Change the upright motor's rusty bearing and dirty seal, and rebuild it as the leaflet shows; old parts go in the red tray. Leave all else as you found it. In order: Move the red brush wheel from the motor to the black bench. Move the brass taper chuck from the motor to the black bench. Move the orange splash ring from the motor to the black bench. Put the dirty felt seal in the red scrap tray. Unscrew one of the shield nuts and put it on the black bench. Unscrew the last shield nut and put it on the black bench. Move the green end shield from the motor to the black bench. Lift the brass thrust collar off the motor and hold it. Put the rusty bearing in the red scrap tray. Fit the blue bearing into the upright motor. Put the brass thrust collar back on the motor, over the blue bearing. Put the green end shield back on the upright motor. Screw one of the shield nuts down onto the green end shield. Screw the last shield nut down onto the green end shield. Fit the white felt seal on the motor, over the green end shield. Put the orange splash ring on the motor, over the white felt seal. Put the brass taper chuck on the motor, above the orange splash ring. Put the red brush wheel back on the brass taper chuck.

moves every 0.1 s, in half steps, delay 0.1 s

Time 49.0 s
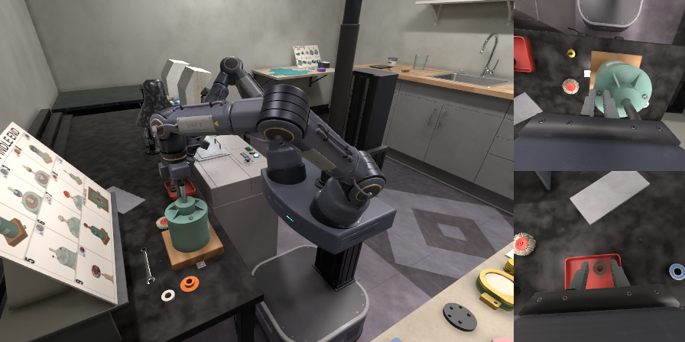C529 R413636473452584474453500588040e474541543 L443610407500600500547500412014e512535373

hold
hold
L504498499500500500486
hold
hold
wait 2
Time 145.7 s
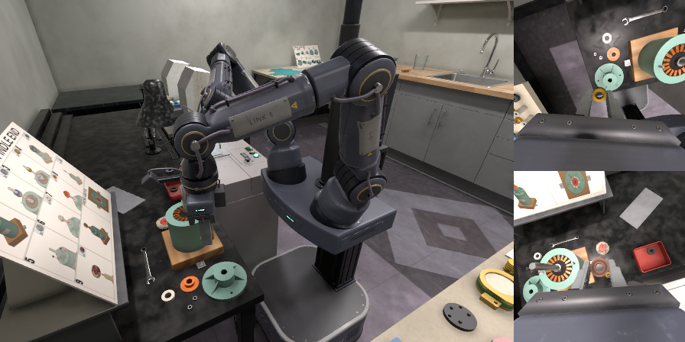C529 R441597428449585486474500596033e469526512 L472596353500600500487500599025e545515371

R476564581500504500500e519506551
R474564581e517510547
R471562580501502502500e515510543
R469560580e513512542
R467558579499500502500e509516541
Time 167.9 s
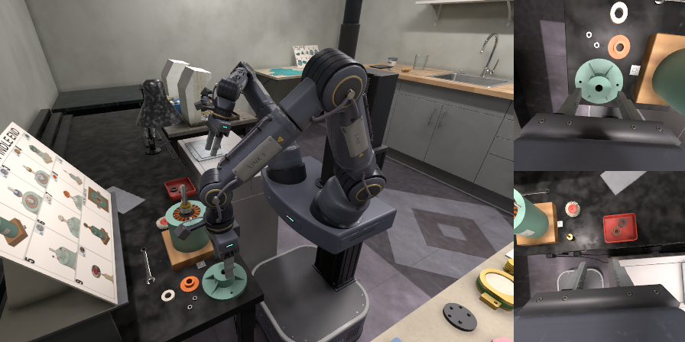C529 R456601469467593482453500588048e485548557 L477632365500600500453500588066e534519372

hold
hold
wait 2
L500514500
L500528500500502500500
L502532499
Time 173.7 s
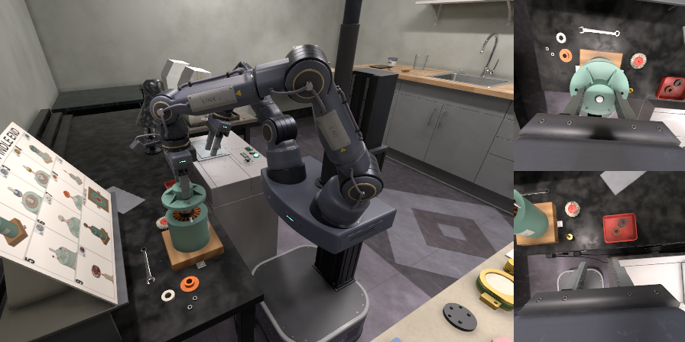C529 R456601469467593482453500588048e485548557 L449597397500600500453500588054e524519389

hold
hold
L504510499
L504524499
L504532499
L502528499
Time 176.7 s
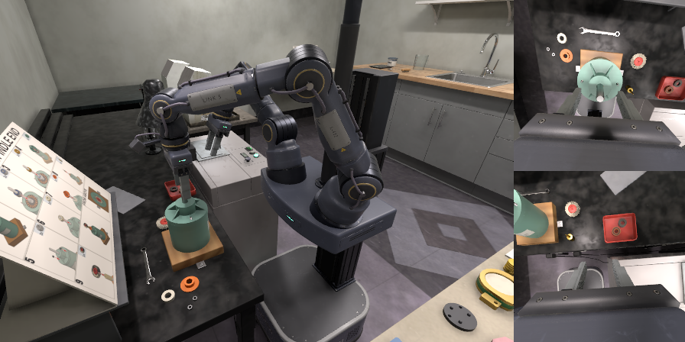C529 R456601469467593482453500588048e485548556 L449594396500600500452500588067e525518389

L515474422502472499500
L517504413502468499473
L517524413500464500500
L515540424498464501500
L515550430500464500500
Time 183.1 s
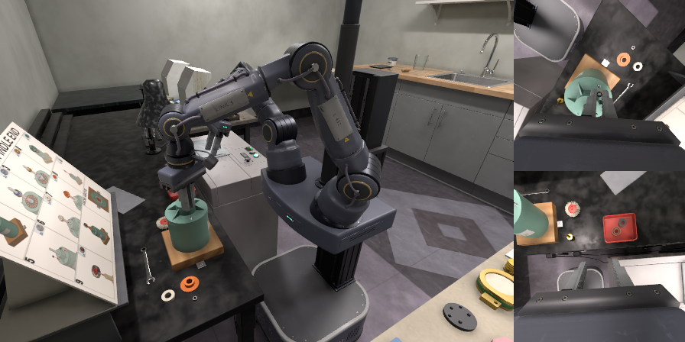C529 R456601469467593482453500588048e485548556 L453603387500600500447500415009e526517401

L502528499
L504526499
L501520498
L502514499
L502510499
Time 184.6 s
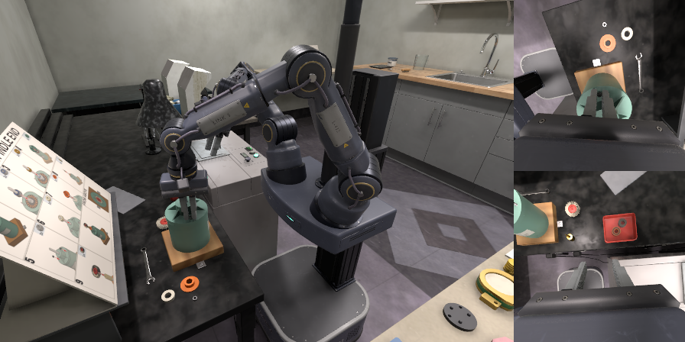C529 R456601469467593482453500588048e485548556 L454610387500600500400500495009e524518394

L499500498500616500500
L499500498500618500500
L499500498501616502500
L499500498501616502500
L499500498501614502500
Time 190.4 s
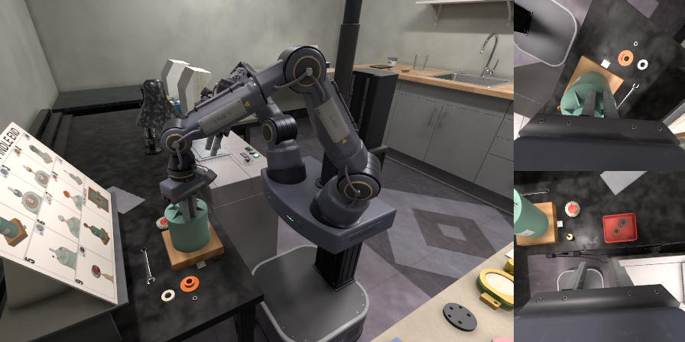C529 R456601469467593482453500588048e485548556 L453611387500600500445500416013e523518401

hold
L502498499500500500487
hold
hold
hold
hold
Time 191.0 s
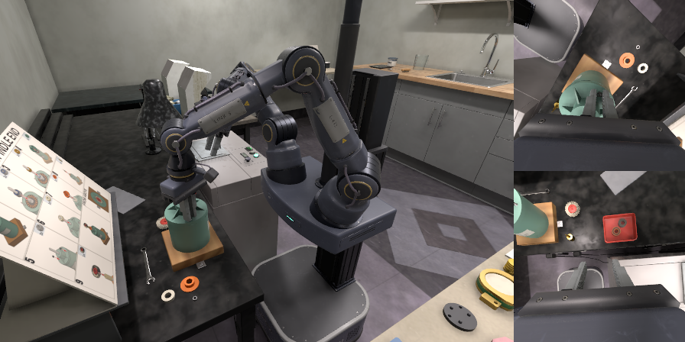C529 R456601469467593482453500588048e485548556 L453611387500600500447500415010e523518401

hold
L503500497500536500500
L503500497500574500500
L503500497500598500500
L501500498500606500500
L501500498501610502500
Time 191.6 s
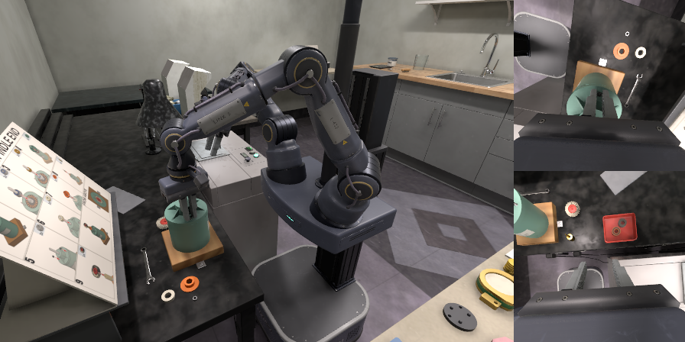C529 R456601469467593482453500588048e485548556 L454611387500600500415501447010e523518397

L501500498501612502500
L499500498501616502500
L499500498500614500500
L499500498500614500500
L499500498501614502500
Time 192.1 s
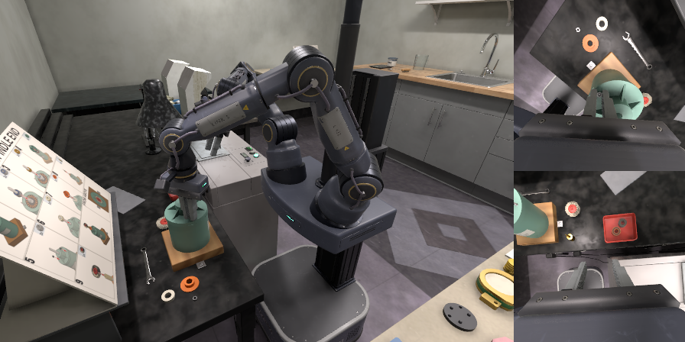C529 R456601469467593482453500588048e485548556 L454611387501600500411501546009e525519388

L499500498501614502500
L499500498501614502500
L499500498501614502500
L499500498501614502500
L500500500501614502500
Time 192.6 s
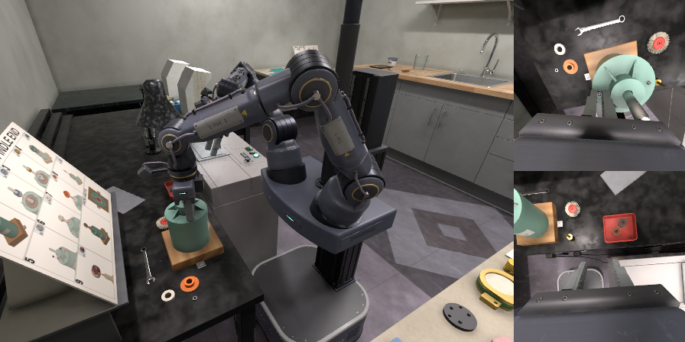C529 R456601469467593482453500588048e485548556 L454611387501600500494500600009e525521380

L500500500501614502500
L500500500501614502500
L500500500500614500500
L500498500500616500500
L500498500501614502500
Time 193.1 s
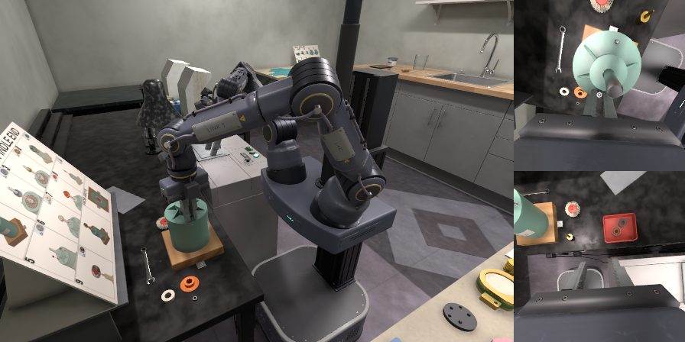C529 R456601469467593482453500588048e485548556 L454611387501600500583500555009e525524373

L500498500501614502500
L500498500501614502500
L500498500500616500500
L500500500500612500500
L500498500502602501500
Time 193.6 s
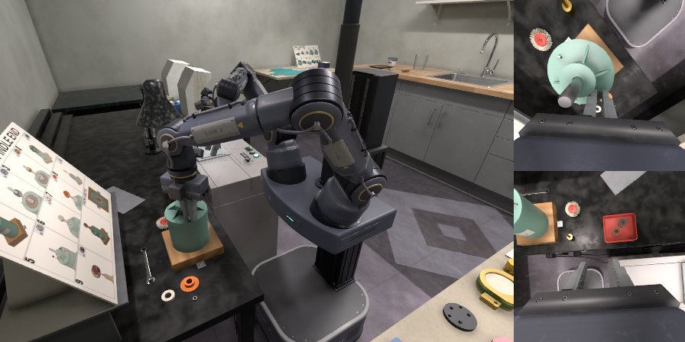C529 R456601469467593482453500588048e485548557 L454611387500600499589499455009e525528366

L500498500502588501514
L500498500500554500504
hold
hold
L501500504
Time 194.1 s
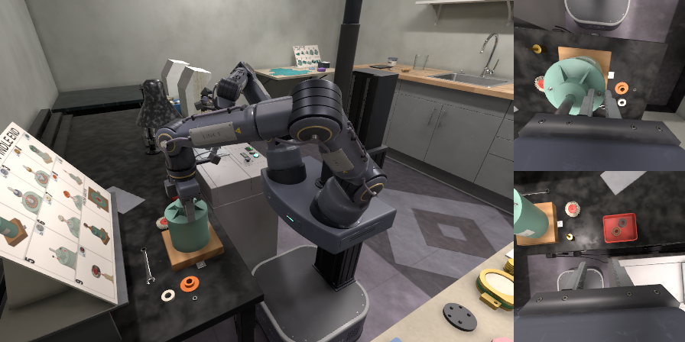C529 R456601469467593482453500588048e485548556 L454611386501600499547499412022e525531362

L501500504501500502500
L502500501501494502500
L504498499500464500500
L504498499500430500500
L502498499500406500500
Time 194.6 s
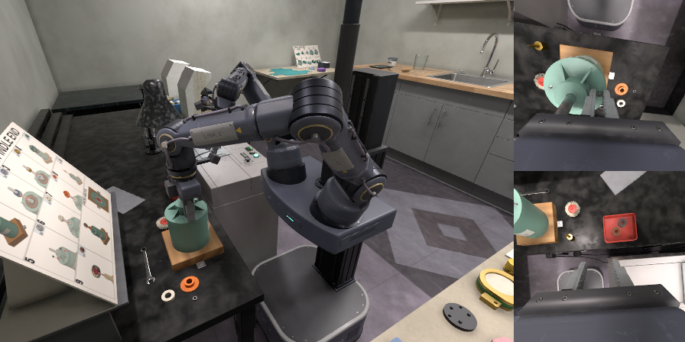C529 R456601469467593482453500588048e485548557 L453611387500600500556500417013e525530363

L502498499500392500500
L502498499500388500500
L502498501500386500500
L502498501500386500500e501490520
L502500499500386500500
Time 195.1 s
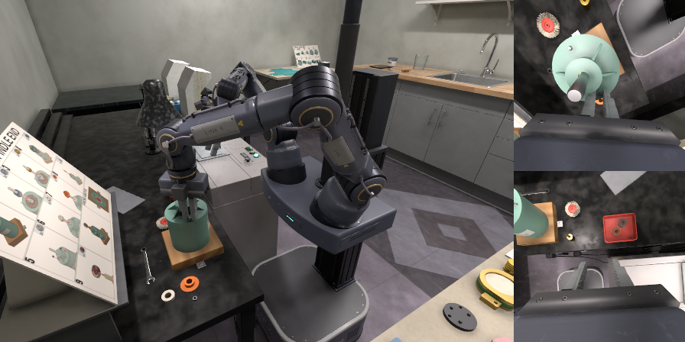C529 R456601469467593482453500588048e485548557 L453611387500600500600500497013e525526369

L503500497500386500500
L502498499500384500500
L502498499500386500500
L502498499500388500500
L502498499500390500500
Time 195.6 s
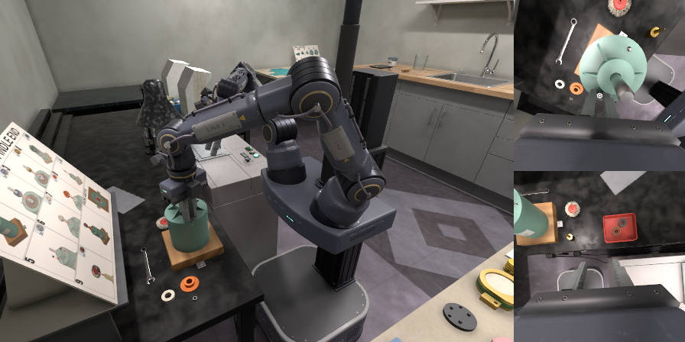C529 R456601469467593482453500588048e485548556 L453611387500600500551500586013e525523375

L502498499500388500500
L502500499500388500500
L504500499500386500500
L504500499500384500500
L502498499500384500500
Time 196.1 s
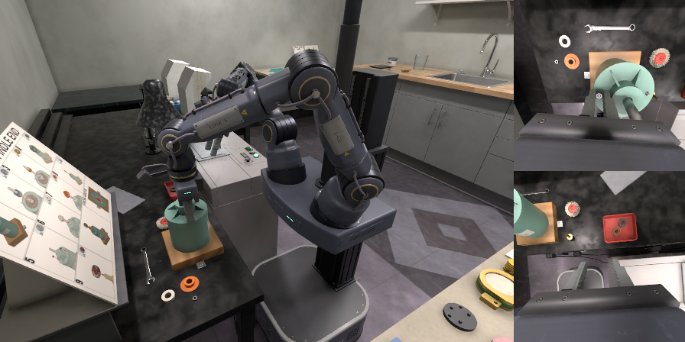C529 R456601469467593482453500588048e485548556 L453611387500600500453500588013e525520383

L502498501500388500500
L502498499500386500500
L502498501500388500500
L502498499500386500500
L502500499500386500500
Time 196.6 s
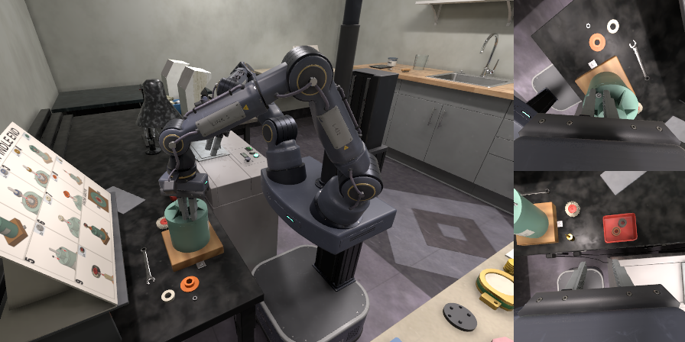C529 R456601469467593482453500588048e485548556 L453611387500600500400500504013e524519392

L504500499500390500500
L502498499498396501500
L502498499498414501500
L502500499500446500500
hold
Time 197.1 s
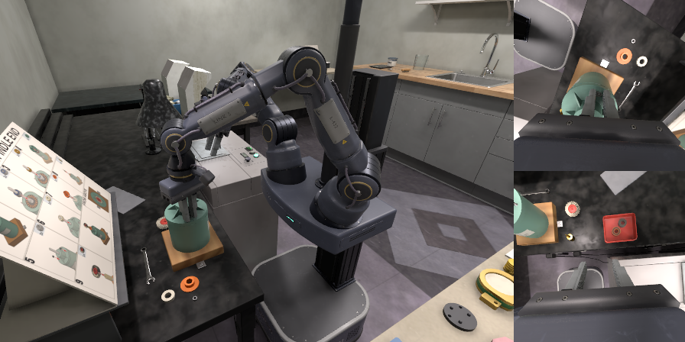C529 R456601469467593482453500588048e485548556 L453611387500600500439500421013e523519401

hold
L502498499500500500487
hold
hold
hold
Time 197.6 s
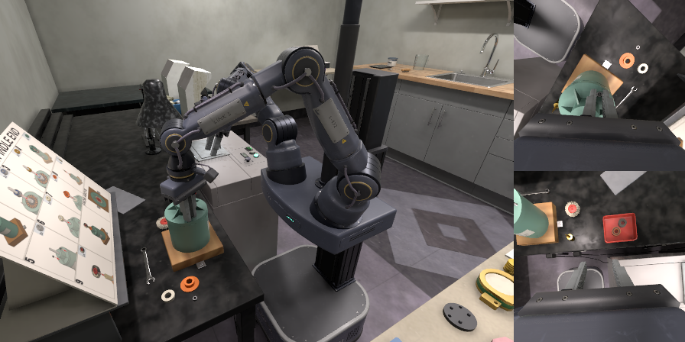C529 R456601469467593482453500588048e485548556 L453611387501600500447500415010e523519401

hold
hold
L503498497501536502500
L503498497501574502500
L503498497500596500500
L501498498500608500500
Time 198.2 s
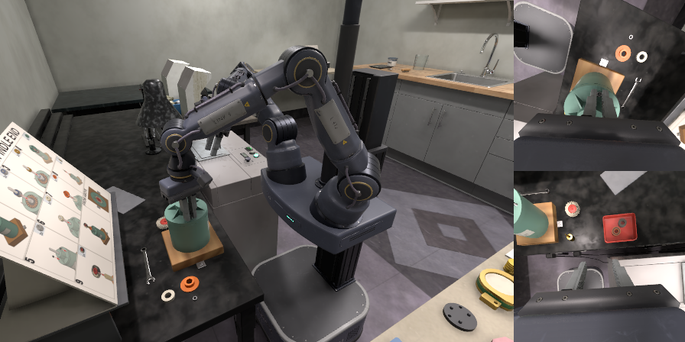C529 R456601469467593482453500588048e485548556 L453611387500600500422500438009e523518399

L501498498500616500500
L501498496500616500500
L501498496501616502500
L501498496501614502500
L499498496501614502500
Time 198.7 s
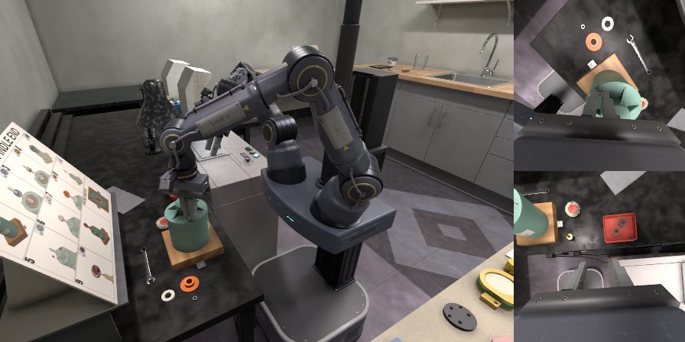C529 R456601469467593482453500588048e485548556 L454611387500600500407500536009e525519390

L499498496500614500500
L499498496501616502500
L497498497501616502500
L498498499499616502500
L498498499499616502500
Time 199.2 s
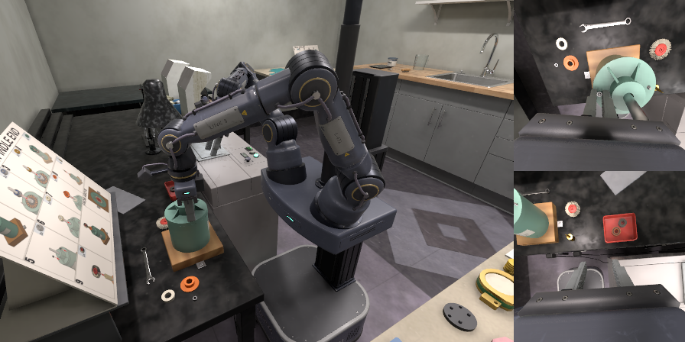C529 R456601469467593482453500588048e485548556 L454611387501600500484500599009e525521381

L498498499501614502500
L498498499502616501500
L498498501502616501500
L498498501501616502500
L498498501501614504500
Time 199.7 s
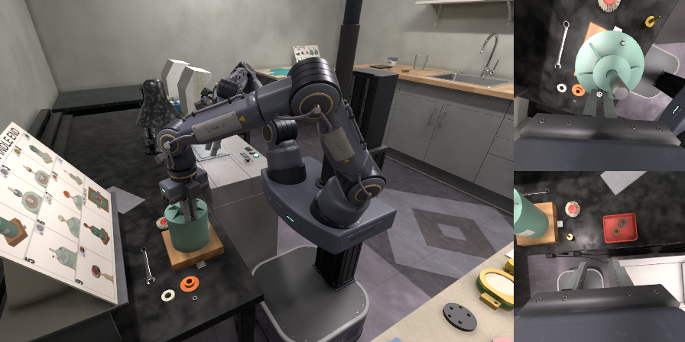C529 R456601469467593482453500588048e485548556 L454611387501600500577499564009e525524374

L499498502502616501500
L499498502502616501500
L499498502501614502500
L501498502501618502500
L501498502501616502500
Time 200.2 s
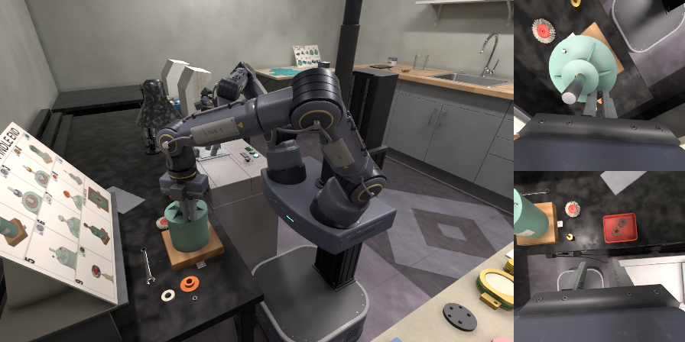C529 R456601469467593482453500588048e485548557 L454611387500600499594499466009e525527367

L501498502502604499500
L502498501502586499514
L502498501501554502504
L502498501501520502500
hold
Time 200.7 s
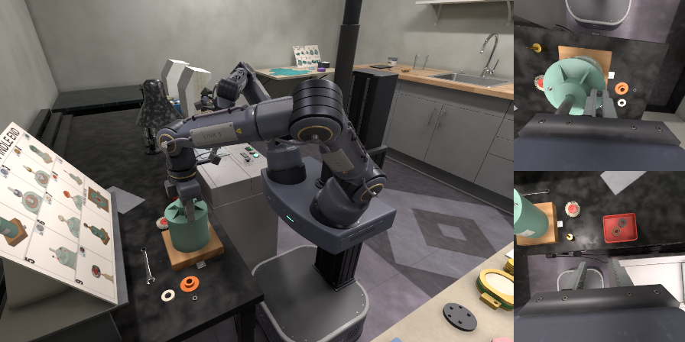C529 R456601469467593482453500588048e485548557 L453611387500600500547500412010e525531362

L502500499502494499500
L501500502500464500500
L502500499500430500500
L502498501500404500500
L502498499500392500500
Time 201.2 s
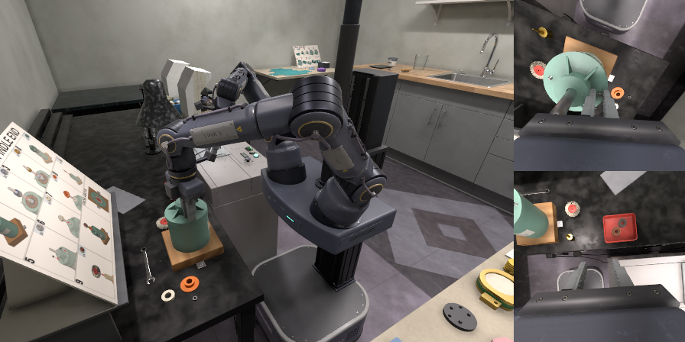C529 R456601469467593482453500588048e485548557 L453611387500600500574500433013e525530363

L502498499500388500500e501488518
L502498499500386500500
L502498499500384500500
L502498499500386500500
L502498501500388500500
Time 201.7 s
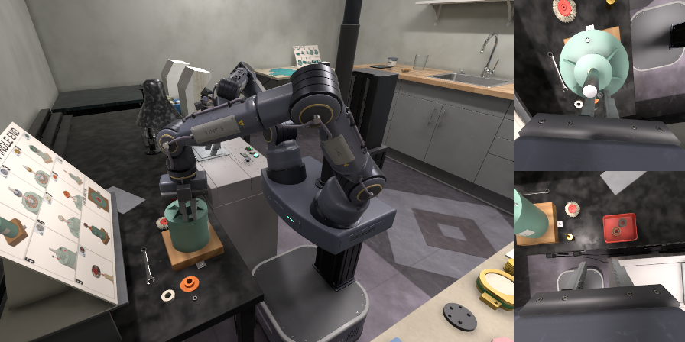C529 R456601469467593482453500588048e485548556 L453611387500600500596500529013e525526369

L502498501500388500500
L502498499500386500500
L504498499500386500500
L502498499500386500500
L502498499500388500500
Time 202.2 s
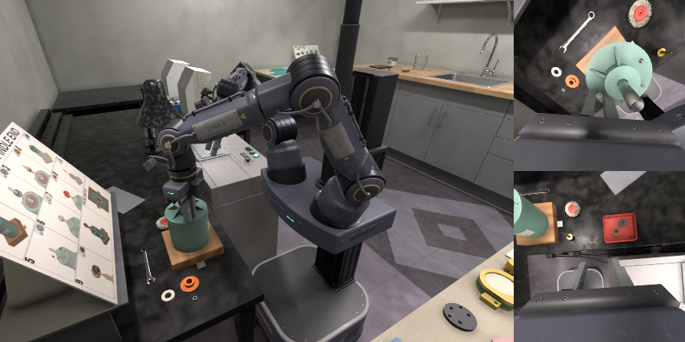C529 R456601469467593482453500588048e485548556 L454611387500600500523500597013e525522377

L502500499500388500500
L502500499500386500500
L502500499500386500500
L502498499500388500500
L502498499500386500500
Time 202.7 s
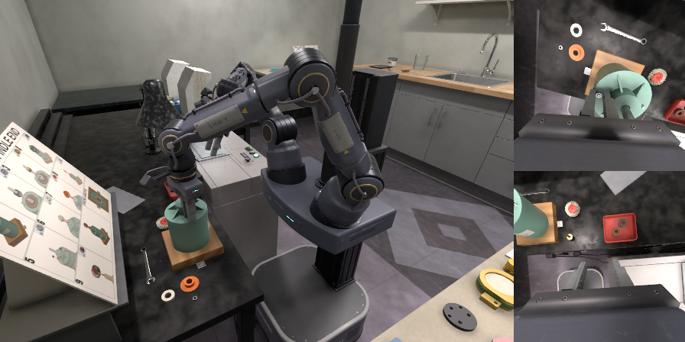C529 R456601469467593482453500588048e485548556 L453611387500600500428500569013e525520385

L502498499500386500500
L502498499500386500500
L502498501500386500500
L502498501500388500500
L502500499498388501500
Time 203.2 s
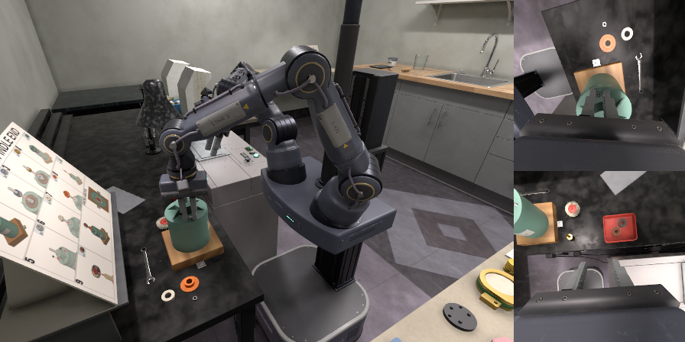C529 R456601469467593482453500588048e485548556 L453611387500600500404500473013e524519393

L504500499498398501500
L502498499500414500500
L502498499500446500500
hold
hold
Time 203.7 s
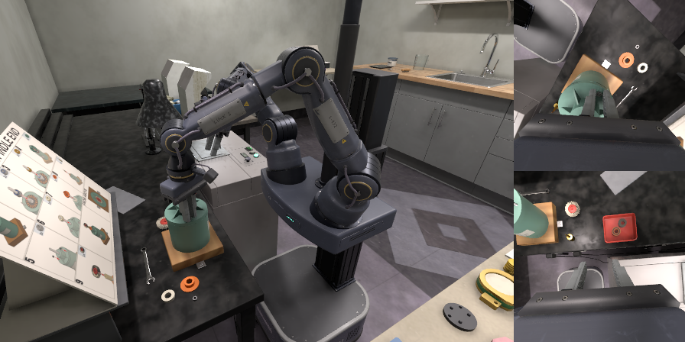C529 R456601469467593482453500588048e485548556 L453611387500600500447500415013e523519401

L503500497500502500487
hold
hold
L502498499501500502500
hold
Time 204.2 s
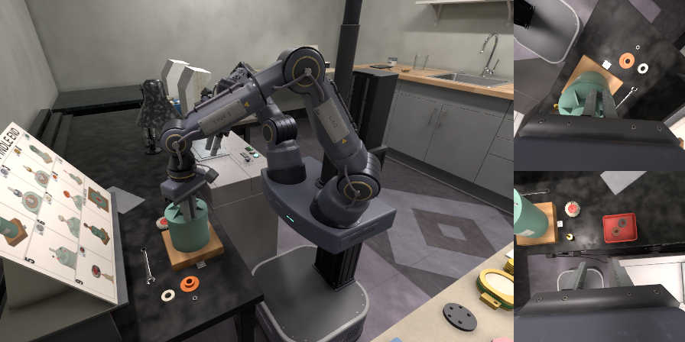C529 R456601469467593482453500588048e485548556 L454611387501600500446500416011e523519401

hold
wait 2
L502498499500534500500
L502498499500572500500
L501498498500598500500
L501498498500608500500
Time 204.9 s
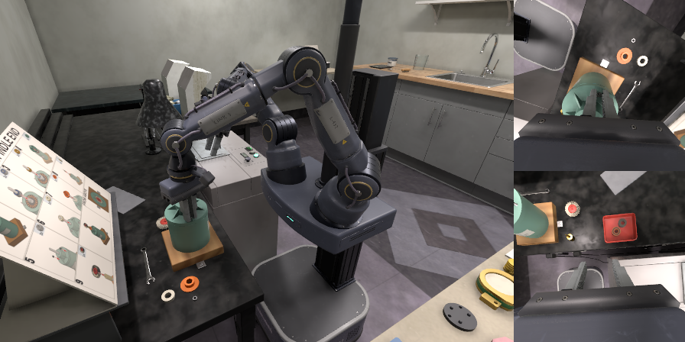C529 R456601469467593482453500588048e485548556 L454611387500600500427500432010e523518399

L501498498501612502500
L501498498501612502500
L499498498500612500500
L499498498500614500500
L499498498500612500500
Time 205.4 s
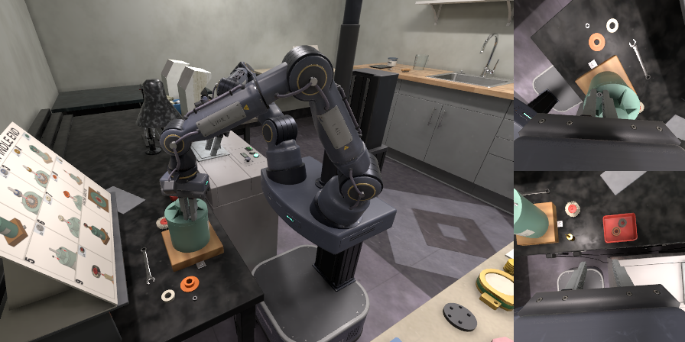C529 R456601469467593482453500588048e485548556 L454611387500600500404500527010e524519390

L499498498501616502500
L499498498501616502500
L502498499502616499500
L502498499500612500500
L502498499500612500500
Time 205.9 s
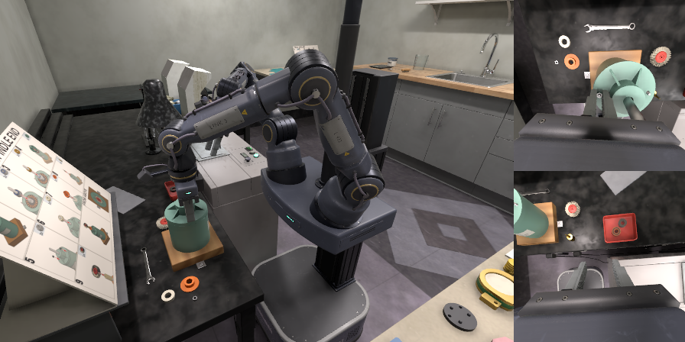C529 R456601469467593482453500588048e485548556 L454611387500600500474500597009e525521381

L502498499501612502500
L502498499500614500500
L502498499500614500500
L502498499500614500500
L499498498501614502500
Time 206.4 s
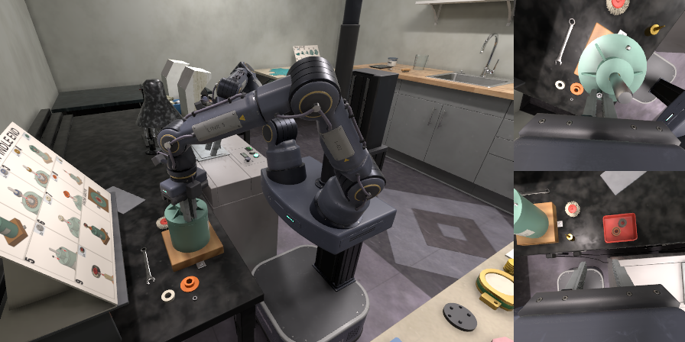C529 R456601469467593482453500588048e485548557 L454611387501600500570500571009e525524374

L499498498501616502500
L499498498500614500500
L499498498500612500500
L499498498501612502500
L499498498501610502500
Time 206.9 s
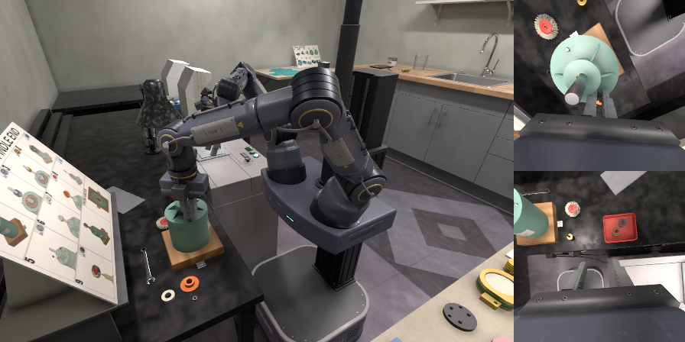C529 R456601469467593482453500588048e485548557 L454611387501600500597499475009e525527367

L499498498501604502500
L499498498500588500514
L499498498500552500504
L499498498501518502500
L500498500
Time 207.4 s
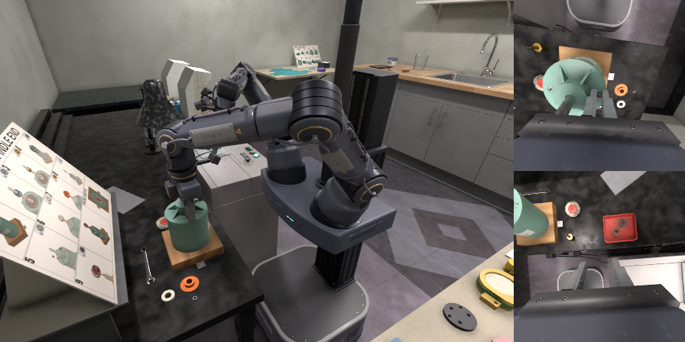C529 R456601469467593482453500588048e485548556 L454611387501600500548500412011e524531362

hold
hold
L502500501500500500500
hold
L504500499500494500500
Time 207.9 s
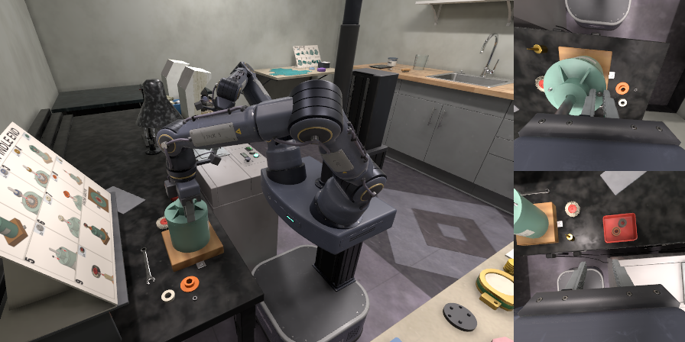C529 R456601469467593482453500588048e485548557 L453611387500600500547500411013e525531362

L502498499500464500500
L502498499500430500500e500494508
L502498501500404500500
L504500501500392500500
L502498499500388500500
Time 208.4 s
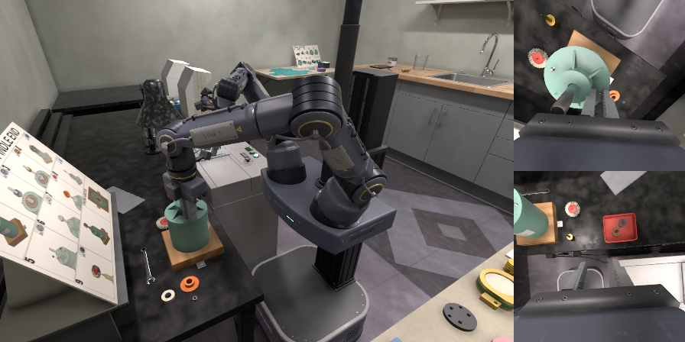C529 R456601469467593482453500588048e485548557 L453611387500600500586500449013e525530364

L502498499500388500500
L502498499500386500500
L502498499500386500500
L502498499500386500500
L502498499500386500500
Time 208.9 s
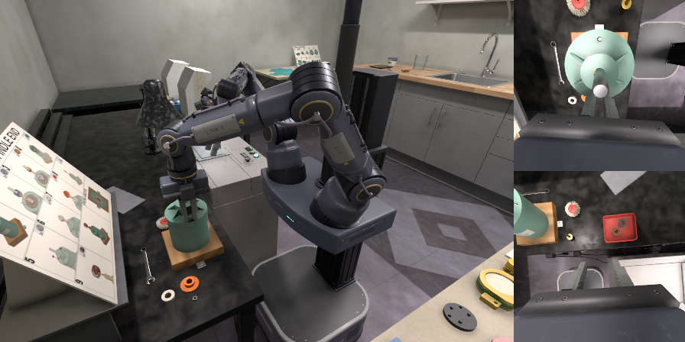C529 R456601469467593482453500588048e485548556 L454611387500600500582500557013e525524372

L502498499500388500500
L502498499500386500500
L502498499500386500500
L502500499500386500500
L502500499500388500500
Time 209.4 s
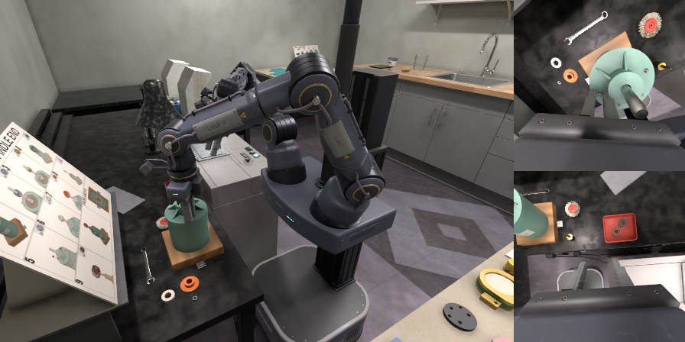C529 R456601469467593482453500588048e485548556 L453611387500600500503500600013e525522378

L504500499500386500500
L504498499500388500500
L502498499500386500500
L502498499500388500500
L502498499500386500500
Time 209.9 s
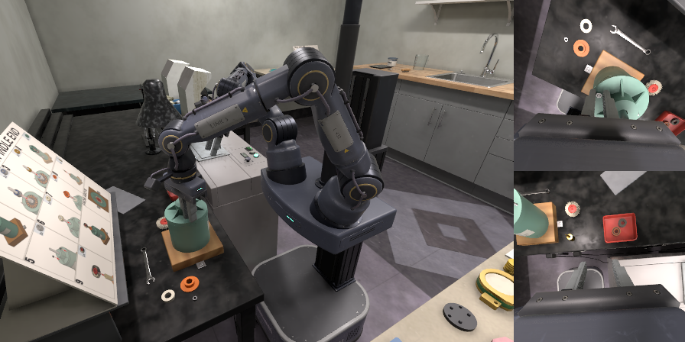C529 R456601469467593482453500588048e485548556 L453611387500600500416500554013e525520386

L502498501500384500500
L502498501500388500500
L502500499500386500500
L504500499500390500500
L502498499498396501500
